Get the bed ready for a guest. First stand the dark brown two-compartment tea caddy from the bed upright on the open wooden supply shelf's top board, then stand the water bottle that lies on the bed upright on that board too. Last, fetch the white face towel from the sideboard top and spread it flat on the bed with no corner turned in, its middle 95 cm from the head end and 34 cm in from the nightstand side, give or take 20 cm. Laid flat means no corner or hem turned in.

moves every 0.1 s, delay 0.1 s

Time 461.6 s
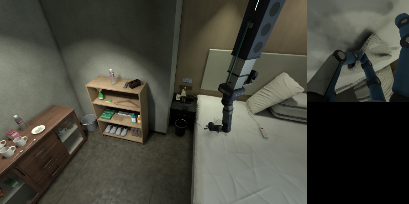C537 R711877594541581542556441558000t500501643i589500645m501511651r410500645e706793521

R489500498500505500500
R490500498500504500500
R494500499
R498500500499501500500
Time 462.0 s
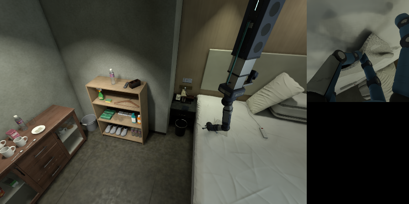C537 R707877594543581540559441555000t500501643i589500645m501511651r410500645e706794526

hold
R500500500
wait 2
R500499500t500520485
R501498499t500512490i505500498m499462470r495500498
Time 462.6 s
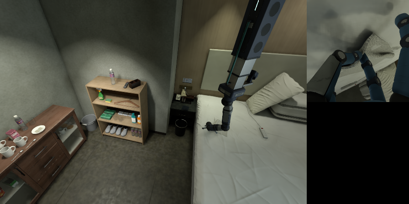C537 R707877593543581539560441555000t500501643i589500645m501511651r410500645e705794526

R501497499t500492499i514500493m499489488r487500493
R500497499t500476503i520500489m499512495r479500487
R498497499t500476504i516500490m499518497
R498497499499500501500t500472505i512500491m500521499r488500491
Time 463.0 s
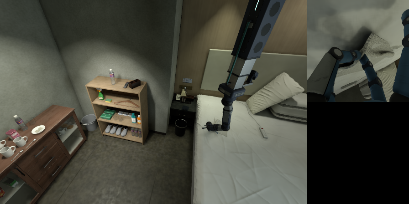C537 R707876593543581539560441555010t500487644i605500637m500513645r395500637e706794526

R497496497498500503500t500487502i508500494m500512501r493500494
R495496495497500503500t500489502
R494495494496500504500t500491503m500500501
R493493494495500505500t500493502
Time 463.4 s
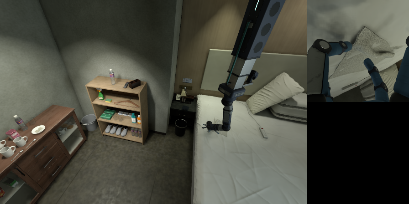C537 R706874591540584537562446557042t500471646i614500630m500529646r386500629e708793525

R495487493494500506500t500498501
R496481495493500508500t500504500
R501476499492501509500t500505499i502500498
R505473503491500508500
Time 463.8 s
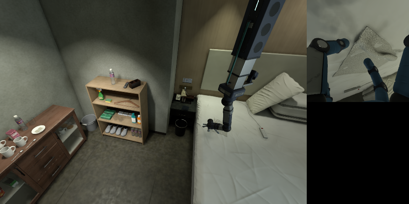C537 R703867589531591528567459561044t500469647i613500631m500529647r386500629e705793521

R505480504494500506500
R502493503498500503500
hold
hold
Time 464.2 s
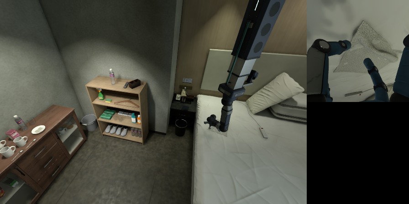C537 R705860590523595522570468564042t500471647i613500631m500529647r386500629e699794523

R500500501
hold
hold
hold
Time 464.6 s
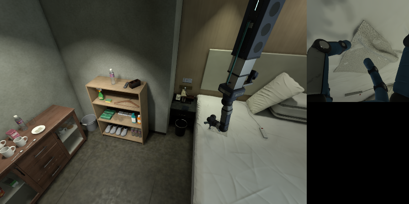C537 R705860590523595522570468564042t500471647i613500631m500529647r386500629e699794523

B505504500
B513512500
B523522500
B531531500
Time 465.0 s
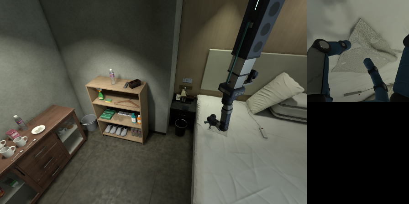C537 R708861596523595522570468564042t500471647i613500631m500529647r386500629e702794530

B538537500
B541540500
B542541500
B540539500
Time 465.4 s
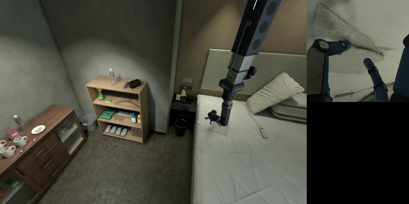C537 R718860619524595522570468564042t500471647i613500631m500529647r386500629e712794552

B536535500
B529528500
B519519500
B509509500
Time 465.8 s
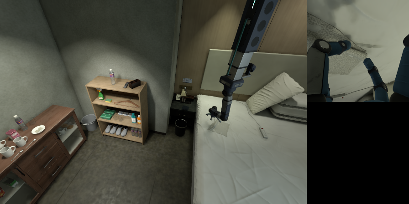C537 R726860636524595522570468564042t500471647i613500631m500529647r386500629e720794569

hold
hold
hold
hold
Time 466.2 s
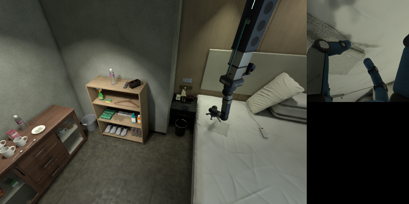C537 R726861636523595522570468564042t500471647i613500631m500529647r386500629e720794569

hold
R500499500
R500493500e500493500
R500485500e500484500
R500480500e500480500
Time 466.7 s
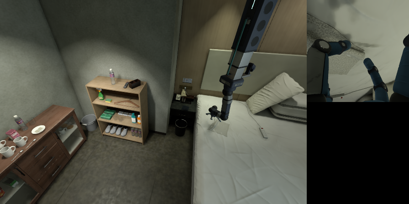C537 R726858636523595522570468564042t500471647i613500631m500529647r386500629e720791569

R500480500e500479500
R500484500e500483499
R500492500e500491499
hold
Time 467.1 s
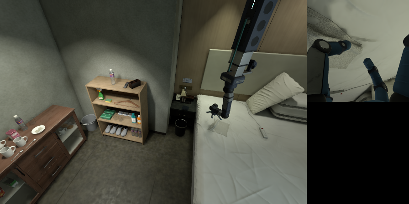C537 R726851636523595522570468564042t500471647i613500631m500529647r386500629e720784569

hold
hold
R500500500500501500500
R500500502501503501500
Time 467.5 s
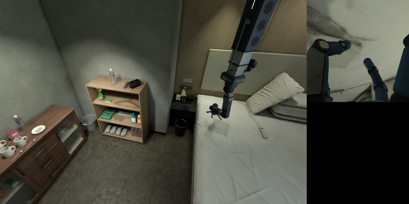C537 R726851636524595522570468563042t500471647i613500631m500529647r386500629e720784569

R500501504501506502500
R501502506502509503500
R502503509503513504500
R503503509503516505500
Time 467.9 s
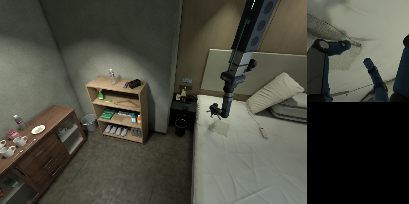C537 R726852638522595521580470552042t500471647i613500631m500529647r386500629e718785570

R503503512503519506500
R504504513504522506500
R506505513504524507500
R508505513504526508500
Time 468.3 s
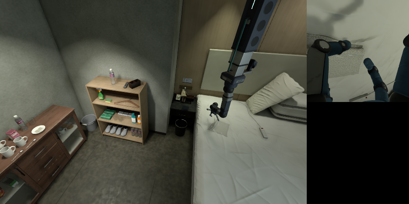C537 R728854644520596519595476522042t500471647i613500631m500529647r386500629e714785573

R510505513503528508500
R511506512503529508500
R513506511503530508500
R514505509503531508500
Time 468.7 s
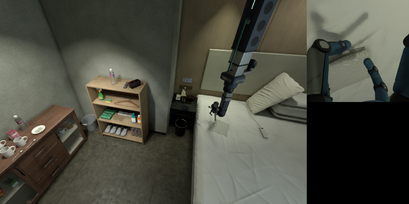C537 R733857649516598515597488478042t500471647i613500631m500529647r386500629e711786578

R515505508502532508500
R516505505502531508500
R517505503501530507500
R517504501500529506500
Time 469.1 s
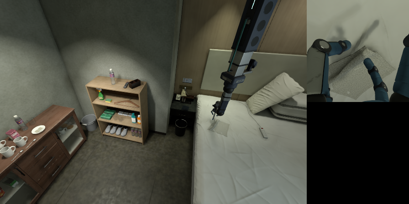C537 R740859651510599511576499436042t500471647i613500631m500529647r386500629e711786583

R516503501500527506500
R515503498500525505500
R514503496500522504500
R512502497500519504500
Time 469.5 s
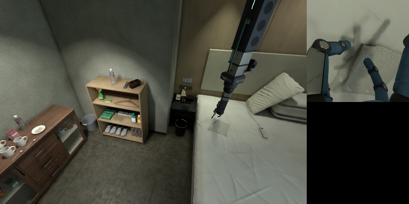C537 R746860651506599508547504412042t500471647i613500631m500529647r386500629e712786587

R511502497499516503500
R509502497499513502500
R506501498500509502500
R503500498500505501500
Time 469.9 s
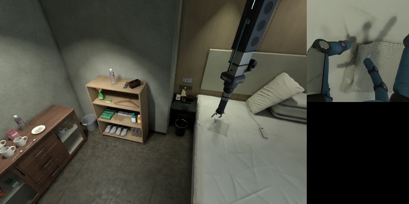C537 R750861649504600506528505404042t500471647i613500631m500529647r386500629e714786589

R501500499500502500500
hold
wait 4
R499499500
hold
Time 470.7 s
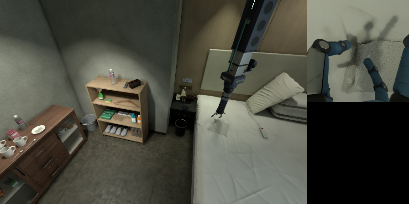C537 R750861649504600506526505404042t500471647i613500631m500529647r386500629e714786589

hold
hold
R501501497499505501500t500497500m500503500
R501501494497511502500t500494500m500506500
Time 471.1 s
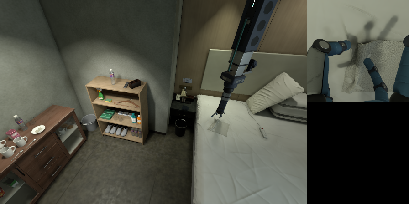C537 R750861648503600505523504403042t500471647i613500631m500529647r386500629e714786589

R501500493496514503500t500491500m500509500
R500500492496515503500t500490500m500511500
R500500491495515503500t500489500m500512500
R500500491495515503500t500489500m500512500
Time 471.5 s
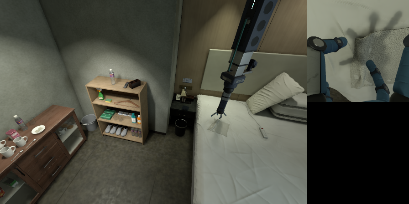C537 R750861645499600499501499400066t500459647i613500631m500540647r386500629e715786591

R501499492495516503500t500489500m500512500
R500499492495516503500t500490500m500511500
R499500493495515502500
R499500493495515502500
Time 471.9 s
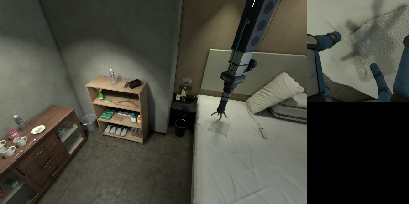C537 R750861641494600492477491403091t500447647i613500631m500553647r386500629e716786592

R500499493495514501500
R500499494495511501500
R500500496497506501500
hold
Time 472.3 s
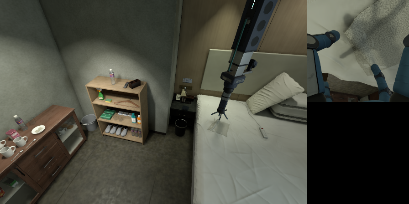C537 R750860638491599487462485409093t500446647i613500631m500555647r386500629e717786593

hold
hold
R500500500
R500505500e500505499
R500513500e500514499
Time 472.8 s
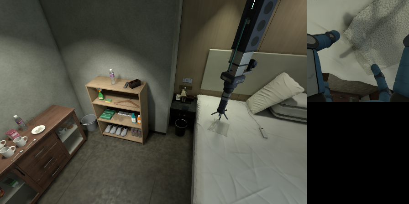C537 R750861638491599487462485409093t500446647i613500631m500555647r386500629e717786593

R500520500e500520500
R500523500e500521500
R500523500e500520500
R500519500e500520499
